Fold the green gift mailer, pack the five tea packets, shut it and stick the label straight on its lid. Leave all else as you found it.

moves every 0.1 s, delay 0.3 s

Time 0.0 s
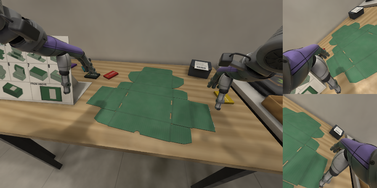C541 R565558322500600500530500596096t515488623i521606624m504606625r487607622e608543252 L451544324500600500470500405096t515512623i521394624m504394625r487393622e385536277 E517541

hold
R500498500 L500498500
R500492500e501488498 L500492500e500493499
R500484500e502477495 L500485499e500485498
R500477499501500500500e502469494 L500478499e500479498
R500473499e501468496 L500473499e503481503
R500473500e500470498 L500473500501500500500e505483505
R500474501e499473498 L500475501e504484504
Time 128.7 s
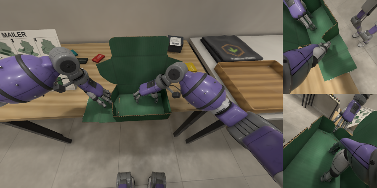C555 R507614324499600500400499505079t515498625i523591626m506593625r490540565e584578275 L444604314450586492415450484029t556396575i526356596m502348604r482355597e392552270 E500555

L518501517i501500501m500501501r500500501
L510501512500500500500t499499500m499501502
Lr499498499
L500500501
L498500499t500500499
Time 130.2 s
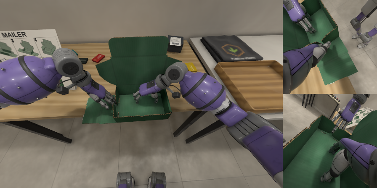C555 R507614323499600500400499505080t515498625i523593626m507594625r490540565e584578275 L441604316451586491415450484030t557397574i527357597m505347602r482357600e391551269 E500555

hold
hold
L519499489500502500500r500498497
L536498478500503500500r500499498e505503506
L542500479r500500499
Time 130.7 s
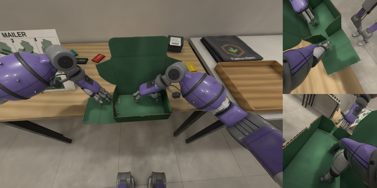C555 R507614323499600500400499505080t515498625i523593626m507594625r490540565e584578275 L435605321451586491415450484029t555396574i527356597m505347602r482355598e391551269 E500555

L538502488r500501501
L532503500
L527502508i502499499
L520501516i502500500
L514500518
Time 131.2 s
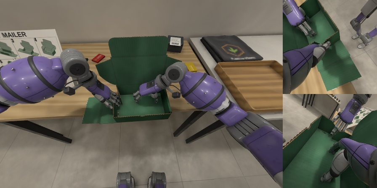C555 R507614323499600500400499505080t515498625i524593626m507594624r490540565e584578275 L452605314450586492415450486030t555396575i525356597m505347602r482356598e397555275 E500555

L507500513
Li499501500
Lr499499498
Rt500501500 L498500499
L492500489r498498498
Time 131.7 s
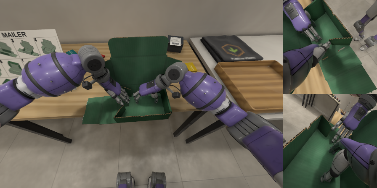C555 R507614323499600500400499505080t515498625i524593626m507594624r490540565e584578275 L460605320450586492415450487029t556396574i527356597m505347602r483356598e403556281 E500555

L483500480r498500500
L476499482r499500501
L473497491r499500501
L472497502i501499500r501500500
L473498510
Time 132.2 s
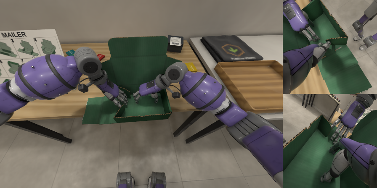C555 R507614323499600500400499505080t515498625i524593626m507594624r490540565e584578275 L456605315450586493415450487029t555396574i526357597m505347602r482354596e399556277 E500555

L472500518i503501501r500499498
L471502523i500501501r500498497
L482502516
L494501507
hold
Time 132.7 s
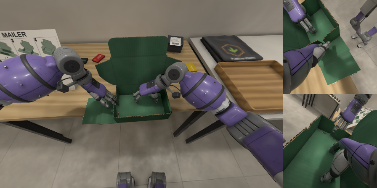C555 R507614323499600500400499505081t515498625i524593626m507594624r490540565e584578275 L442604317450586492415450487029t555396574i527356597m505347602r483357601e392552270 E500555

L500501500
L499501497500500499500
L494503479501498495500
L488504460503495490500
L484505448503494487500
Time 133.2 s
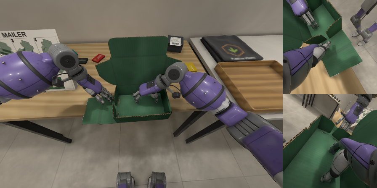C555 R507614323499600500400499505081t515498625i524593626m507594624r490540565e584578275 L437604321450586492415450487029t555396574i527357597m505347602r483358601e392551270 E500555

L484505447503494486500r500497497
L486504448502494487500
L488504450502493487500r499497496
L495509455503491486500r499498497
L502515459505490486500r500499499
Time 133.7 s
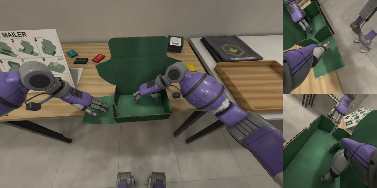C555 R507614323499600500400499505081t515498625i523594626m507594624r490540565e584578275 L432607299468595494408468477029t555396574i527357597m505347602r483356599e376536242 E500555

L509518465505489486500r500501500e500472479
L512520468505488486500e501485486
L512525472505488487500r500501501
L511530478505491489500
L508539491504495492500
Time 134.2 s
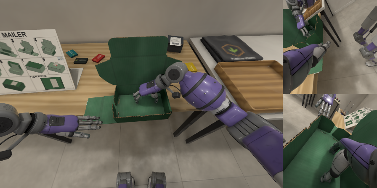C555 R507614323499600500400499505081t515498625i523594626m507594624r490540565e584578275 L432612279490599497408489462029t555396574i527357597m505347602r482354597e375519229 E500555

L505544507502498496500
L501533526501500498500
L499514540
L497491533
L496473515
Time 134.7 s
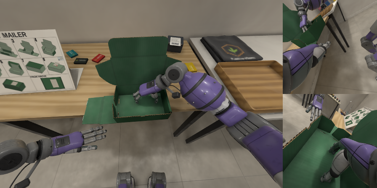C555 R507615323499600500400499505081t515498625i523594626m507594624r490540565e584578275 L438630272506600504414508450029t555396574i527357597m505347602r482355598e374528231 E500555

L493465507500501500500
L491467509500503500500r500500499
L487470517500505500500m499499499
L485474521500506500500m498499498
L488475524499507499500m498499498
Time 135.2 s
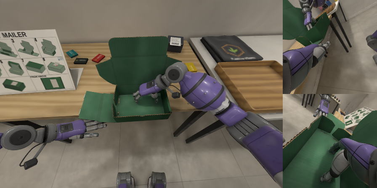C555 R507615324499600501400499505081t515498625i523594626m506594624r490540565e584578275 L436625283507600504413508451029t555396574i527357597m505347603r482355598e375529232 E500555

L493474526500508499500
L499474527500508500500i500498498m500499500
L503474526500508500500i500498498m501500500
L509474523500509500500i500498498m501499499
L515474519500509500500i500499498
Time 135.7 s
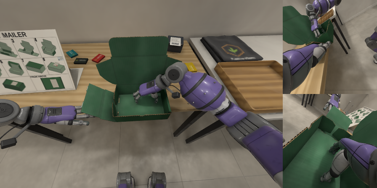C555 R507615324500600501400500505081t515498625i523594626m506594624r490540565e584578275 L430611294508600504408509461028t555396574i527358598m504348603r483355597e375524231 E500555

L522476516500509500500i500500499m500497497
L527479514500510500500i500500499
L521487508500507500500i500500501m500497496
Lm500497496
L502499501i500501501
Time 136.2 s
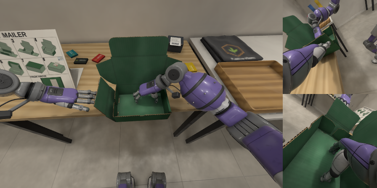C555 R507615324500600501400500505081t515498625i523594626m506594624r490540565e584578275 L436598304508600503403508476029t555396574i527356596m504348604r483355597e375531238 E500555

Li500500499m500498498
L500500501
Li500499498m500501501
Lt507505503i500502502m500503503r500500501
Lt522527517i499513512m501510510r500514512
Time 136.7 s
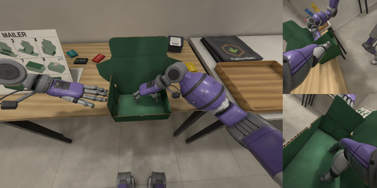C555 R507615324500600501400500505081t515498625i523594626m506594624r490540565e584578275 L441594307508600502402508482029t555396574i527358599m504345600r483355597e376534243 E500555

Lt518557535i498519516m501525517r503565522
Lt490583546i498526518m502536520r507598493
Lt444592535i499519511m502532514r507586458
Lt443566517i499516508m501520507
Lt464534502m500515502
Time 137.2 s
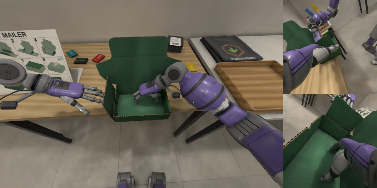C555 R507615324500600501400500505081t515498625i523594626m506594624r490540565e584578275 L441594307508600502402508482056t575445607i525379617m505370619r484417618e376534242 E500555

Lt488514497i500504502m500511501r500501492
Lt494505498r500500495
L501500501499500499500t494497500i500504501m500504499r500499496
L508499506500502495500t496494501i500506501m500505499
L516497514501504489500t499492501i500506500m500505499
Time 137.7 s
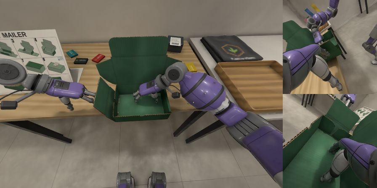C555 R507615324500600501400500505081t515498625i523594626m506594624r490540565e584578275 L441594307508600502402508482096t520511624i524394624m506397626r490461570e376534242 E500555

L522497519502506485500t500489501i500507499m500505500
L523497520502506484500t500490500m500507500
L522498514502504484500i500508499e507516514
L521499508502502484500t500496498i500504499m500506500
L519500503502500484500t500497499i500505500m500505500
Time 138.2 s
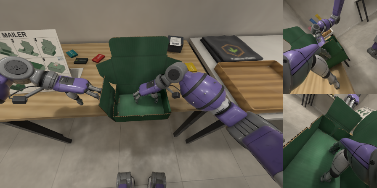C555 R507615324500600501400500505081t515498625i523594626m506594624r490540565e584578275 L448593312524597502404524489080t515501626i524406626m506405625r490460566e378539247 E500555

L518499502502499484500t500495500i500505500m500505500
L513500502501499489500t500494500i500506500m500505500
Lt500493500i500504500m500502500r500500499
L501500501500500499500t500482499i500509500m500508499r500500497
Lt500499500i500501500m500500501r500501500
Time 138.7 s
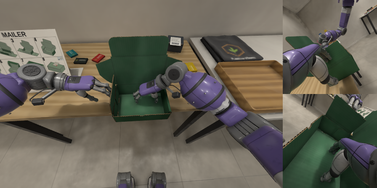C555 R507614324500600501400500505081t515498625i523594626m506594624r490540565e584578275 L459591315550586505414551492062t515493624i523415625m506415625r490460566e381547251 E500555

Li500499500r500500501
Lm500496501
Lm500497500
L501501500t500502500m500497500
hold
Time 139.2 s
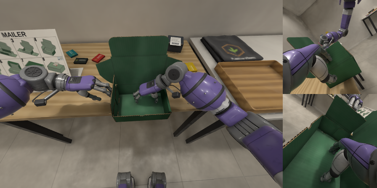C555 R507614324500600501400500505081t515498625i523594626m506594624r490540565e584578275 L460591315552585505415552492052t515486624i523419625m506419626r490460566e381548251 E500555

Lm500498500
hold
hold
L506501501500501495500t500498500i500501500m500500499
L513502501501501490500t500492500i500503500m500504499r500500499
L516504502501501487500t501482498i500509499m500508498r500500497
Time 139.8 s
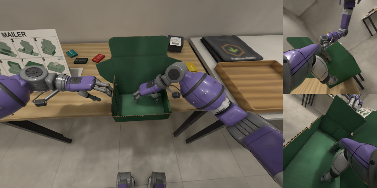C555 R507614324500600501400500505081t515498625i523594626m506594624r490540565e584578275 L460591315552585505415552492056t515489624i523418625m506417626r490460566e381548251 E500555

L516504503501501487500t501479497i500509499m500510499
L518507503501501486500t500505500i500496501m500499501r500500501e514529501
L520510502501500488500t499512502e517532499
L517508501500500498500t499516502i501485502m500492502
L512504501499500510500t499504501i501492501m500499501
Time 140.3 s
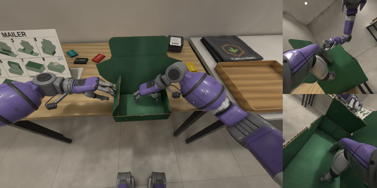C555 R507614324500600501400500505081t515498625i523594626m506594624r490540565e584578275 L467592316567574505426567494028t516471622i523429624m506426624r490460564e384555252 E500555

L509502502499500517500t500505500i500493500m500495500
L508501502499500518500t500502500i500500499
L507502502499500516500t500504499m500493500
L506505501499500514500t500503500i500501500m500494501
L506507501499500514500t500503500
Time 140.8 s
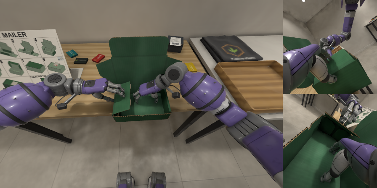C555 R507615324500600501400500505081t515498625i523594626m506594624r490540565e584578275 L473595317561579504421561494055t515488625i524415626m506420625r490460566e388560254 E500555

L506507501499500514500t500499500i500501500m500498500
L505507501499500514500m500501500
L504507501499500515500t500497500i500502500
L503507501499500516500t500494500i500503500m500502500e504490516
L503507500499500516500t500492500i500503500m500503500r500500498e506490518
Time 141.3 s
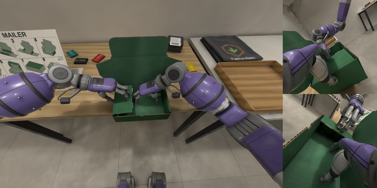C555 R507615324500600501400500505081t515498625i523594626m506594624r490540565e584578275 L476598317539592503408539493061t515491624i524417625m506414625r490460566e388555261 E500555

L502509500499500518500t500491500i500504500m500504500
L500511500499500518500t501491500i499505500m500505500r500500497
L498512500499500514500t501490499i499506500m500506499r500500497
L496511500499500509500t501494500i500504500m500504500
L495510500498500511500t500495499i500505499m500504499
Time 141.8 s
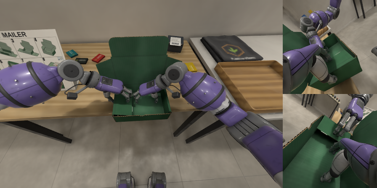C555 R507614324500600501400500505081t515498625i523594626m506594624r490540565e584578275 L475602317507600501401507492051t515485625i524420625m506417625r490460564e392550271 E500555

L495508500499500514500t500496500i500506500m500503500
L495504500499500510500t500496499i500505500m500503500r500500501
L494500500t500496499i500504500m500503500
L494499500t500496500i500504500m500503500
L496499500t500497500m500503500
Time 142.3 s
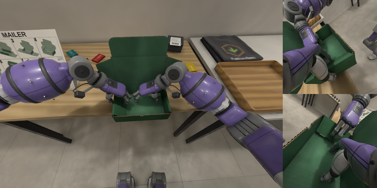C555 R507614324500600501400500505081t515498625i523595626m506594624r490540565e583578275 L473606316488599499401488492038t515478624i523425625m506423625r490460562e395550275 E500555

Li500506499m500503500
Lt500497500i500506499m500504500
Li500506499
L498500500501500499500i499506500
L497500501501500493500t500498499m500504499
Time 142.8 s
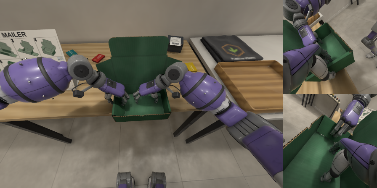C555 R507614324500600501400500505081t515498625i523595626m506594624r490540565e584578275 L471606316487599499401487492032t516474624i524426625m506425625r490460563e394549275 E500555

L496499501501500487500t500498499i499506499
L496499501501500483500t500498500i500506499m500504500
L496499501501500482500m500503500
L496499501502500483500t500499500
L496499501502500484500t500497499i500506499m500503499
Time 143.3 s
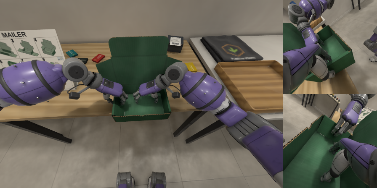C555 R507614324500600501400500505081t515498625i523595626m506594624r490540565e584578275 L471605316499600500400499492025t516470623i523430625m506429625r490460563e392550271 E500555

L497500501501500489500t500496499i499506499m500504499r500500499
L498500501t500495499i499507499
Lt500495499m500504499r500499499
Lt500493499i499507499m500505499r500499499
Lt500492498i499508498m500505499
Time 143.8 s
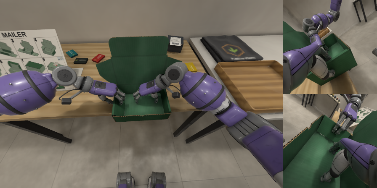C555 R507614324500600501400500505081t515498625i523595626m506594624r490540565e584578275 L471605316523597502403523493021t516468623i524432625m506432625r490460562e388552263 E500555

Lt501491498i499509498m500506499r500500499
Lt501489497i499509498m500506498
Lt501488496r500500499
L500499501t501487496i499508498m500505498
L500499502t501485495i499509497m499506498r500500499
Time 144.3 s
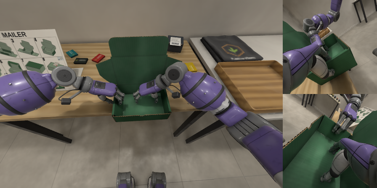C555 R507614324500600501400500505081t515498625i523595626m506594624r490540565e584578275 L470605316523597502403523493015t516466623i523436625m506435625r490459561e388552263 E500555

Li499510497
Lt501483494i499511497m499507498r500499499
L500499501t501482493m500508497r500499499
Lt501481492i498512496r500499499
L502499501500500504500t501490497i499506499m500504499
L505500501499500511500t500501500i500500499m499500500r500501501
L507501501499500516500i500499500m499499500r500501501e508492520
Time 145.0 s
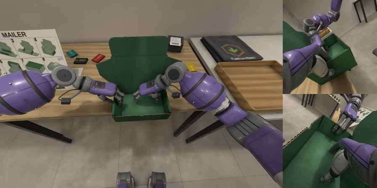C555 R507614324500600501400500505081t515498625i523595626m506594624r490540565e584578275 L470605316523597502403524493013t516465623i524437626m506437624r490458559e388552263 E500555

L506501501499500516500t500501500i500497500m500497500
L505502500499500515500t500499499i500497500m500497500
L504503500498500515500t499499499i500497500m500497500
L502502500499500512500t499490497i499507498m500505499r500501505
L499501500t501478493i498514496m500511496r500501503
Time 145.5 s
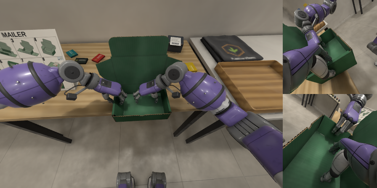C555 R507614324500600501400500505081t515498625i523595626m506594624r490540565e584578275 L472605317500600501400500492021t516470624i524434626m506434625r490459560e391549271 E500555

L497500500500500502500t503468487i497519494m500516494r500500499
L498499500t503470488i498514495m500512495
L498499500
Lr500499497
L500499500500500497500i498514495m499512495
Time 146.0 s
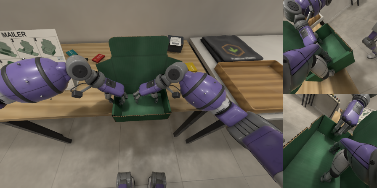C555 R507614324500600501400500505081t515498625i523595626m506594624r490540565e584578275 L471605316489599499401489492013t516466623i523438624m506438624r490459560e393549274 E500555

L499499500500500490500t503474488i498514495m499512495r500499497
L498498501501500485500t503476489i499511497m499509497r500499498
L497498501502500484500t503475489
L498499501502500484500i499512496m500509496
L498499500501500483500t503474488i498513495m500511495
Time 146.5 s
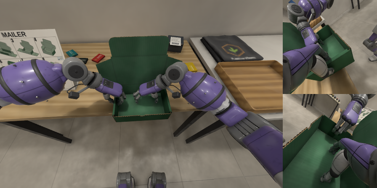C555 R507614323499600501400499505081t515498624i523594626m506594624r490540565e584578275 L470605316498600499400498492004t516462622i522443623m506442622r490458557e392549272 E500555

L498499501500499487500
L499499501500499493500
hold
hold
L502500501499500506500
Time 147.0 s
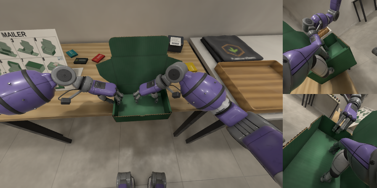C555 R507614324499600501400499505081t515498624i523594626m506594624r490540565e584578275 L470605316523597502403523493004t516461623i524443625m506442624r490457557e387551263 E500555

L503501501498500512500
L505501500498500515500
L505502500498499516500e509494518
L505503500498499516500e510493520
L504503500499500515500
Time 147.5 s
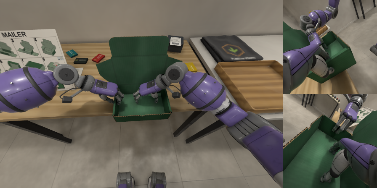C555 R507614324499600501400499505081t515498624i523594626m506594624r490540565e584578275 L470605316513599501401513493004t516461623i524443625m506442624r490457556e388551265 E500555

L503503500499500510500
Lt503479491i498509497m500507497
L500505500500500496500t501492497i499503499m500502499
L498507500501500492500t500500499i500499500m500499500
L498508500500500494500t500500499i500498500m500498500
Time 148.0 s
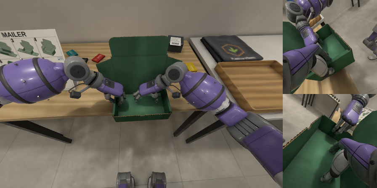C555 R507614324499600501400499505081t515498624i523594626m506593624r490540565e584578275 L471605316492600500401492492004t516463623i523444624m506444623r490457556e392548273 E500555

L499508500t500499500m500499500
L499508500t500499500i500499500m500499500
L499509500t500501500i501496500m500496500
L499509500t500506500i501493501m500493501r500502505
Lt499507500i500493501m500494502r500504508
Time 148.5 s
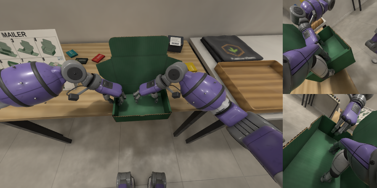C555 R507614324500600501400499505081t515498624i523595626m506594624r490540565e584578275 L471606317500600501400500492009t516467624i523442624m506442623r490457554e391549270 E500555

Lt499507501i500495501m500496502r500502510
Lt499502500m500498501r500502511
Lr500501511
Lt500498500m500499500r500499515
hold
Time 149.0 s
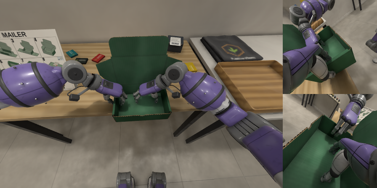C555 R507614324500600501400500505081t515498624i523595626m506594624r490540565e584578275 L471606317500600502400500492025t515474624i524435625m506435625r490460558e391549271 E500555

Lr499497514
L498512499
R503496500t500509500i500495500m501496501 Lr499497511
R508478501499501500500t501517500i500491500m501492500r500501498
R509460503t501523499i500488500m500488499r500500497
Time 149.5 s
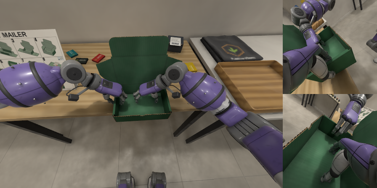C555 R507614324500600501400499505081t515498624i523595626m506594624r490540565e584578275 L471606317501600503400501492023t515472624i524434625m506434625r490461565e391549270 E500555

R506451502t501522498i500489500m500488499
R511457501500498499500t500498500i501500500m500499501r500499502 L498513499496500501500
R524471498500495499500t499496500i500498500m500497501r500500503
R538486496499492500500t499499501i500495500m500496501 Lr500498510
R546498495499490500500t500503500i500489500m500490500
